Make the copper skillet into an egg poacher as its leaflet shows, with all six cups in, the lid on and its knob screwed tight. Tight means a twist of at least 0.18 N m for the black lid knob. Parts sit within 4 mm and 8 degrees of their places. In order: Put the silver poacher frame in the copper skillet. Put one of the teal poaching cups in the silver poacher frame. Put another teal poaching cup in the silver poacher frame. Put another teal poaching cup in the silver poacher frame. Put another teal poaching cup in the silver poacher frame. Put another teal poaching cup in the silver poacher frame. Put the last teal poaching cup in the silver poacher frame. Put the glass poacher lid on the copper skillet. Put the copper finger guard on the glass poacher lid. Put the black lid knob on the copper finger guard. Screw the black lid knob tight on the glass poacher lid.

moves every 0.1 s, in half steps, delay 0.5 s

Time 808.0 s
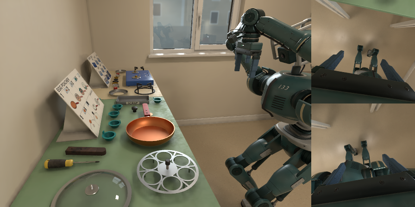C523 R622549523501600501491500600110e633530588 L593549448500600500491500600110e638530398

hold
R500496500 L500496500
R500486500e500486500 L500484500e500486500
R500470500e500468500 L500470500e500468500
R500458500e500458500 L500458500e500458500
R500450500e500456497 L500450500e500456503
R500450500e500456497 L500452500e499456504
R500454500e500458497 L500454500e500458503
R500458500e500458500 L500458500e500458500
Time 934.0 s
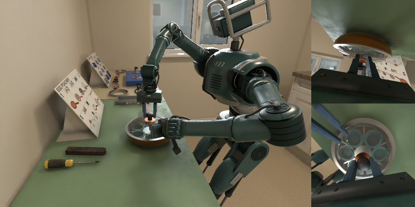C523 R492604453500600500401500512037e518510512 L500611432471553580406500466022e573555347

R500500500500454500500
R500500500499414499500
R500500500500396500500
R499500499500392500500
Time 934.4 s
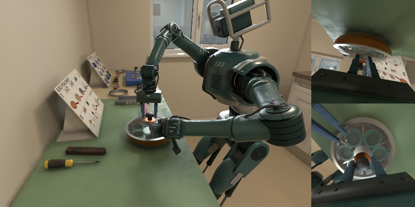C523 R492604453500600500401499512048e518510512 L500611432471553580406500466022e573555347

R500500500500392500500
R499500501500392500500
R500500500500390500500
R499500499500392500500e486522512
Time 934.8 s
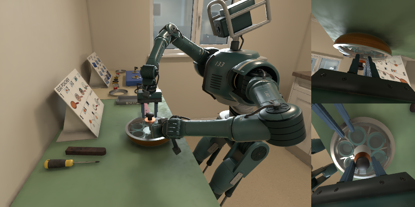C523 R492604453500600501402500478048e516513514 L500611432471553580406500466022e573555347

R499502499500392500500
R500502500500392500500
R499502501500392500500
R497502500500392500500
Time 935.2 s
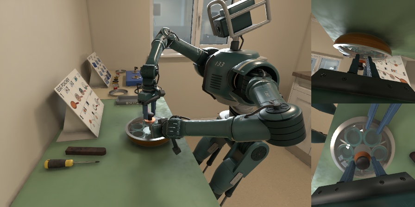C523 R492604453499600500449500414048e511518519 L500611432471553580406500466022e573555347

R499502499500392500500
R501502499500392500500e493516507
R501502501500390500500
R500500500500390500500
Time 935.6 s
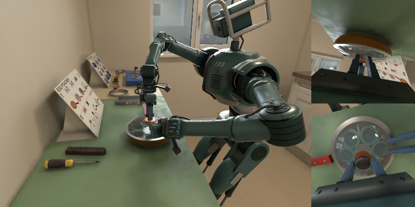C523 R492604453499600499529500404048e508523522 L500611432471553580406500466022e573555347

R500500500500392500500
R500500500500392500500
R500500500501392499500
R499500499500392500500e496514502
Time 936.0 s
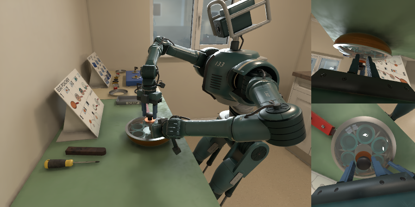C523 R492604453500600499590500456048e506528524 L500611432471553580406500466022e573555347

R499500499500392500500
R499500499500392500500
R497502500500392500500
R497500500500390500500e497510500
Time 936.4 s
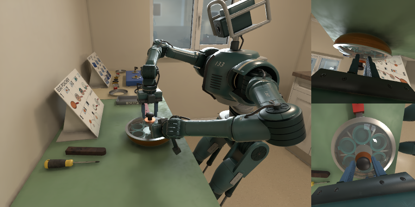C523 R493604453500600499593500537048e504533526 L500611432471553580406500466022e573555347

R499500499501390499500
R500500497500400500493
R500502500500438500500
R499500501500478500500
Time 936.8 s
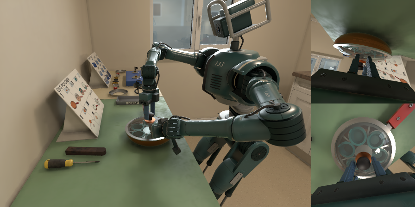C523 R492604453501600500537500593048e503536526 L500611432471553580406500466022e573555347

R500500500500496500493
hold
R497500500500502500493
hold
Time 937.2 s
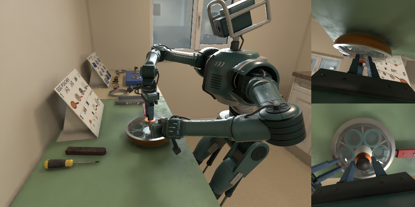C523 R492604453500600501458500591047e503539527 L500611432471553580406500466022e573555347

hold
R497500500500508500500
R499500499500546500500
R499500499500586500500
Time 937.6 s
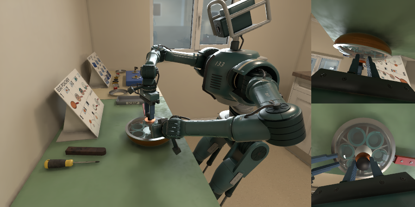C523 R492604453500600501449500586037e503539527 L500611432471553580406500466022e573555347

R499500499500606500500e504482496
R499500499500610500500
R499502499500610500500
R499502499500610500500
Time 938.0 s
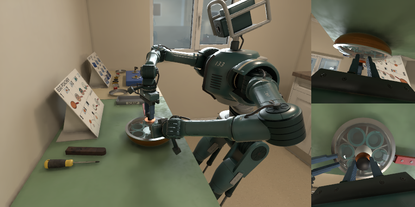C523 R492604453500600501452500588037e503539527 L500611432471553580406500466022e573555347

R499502499500610500500
R500502497500610500500e507480493
R498502496500612500500 L501510499
R498502496500612500500
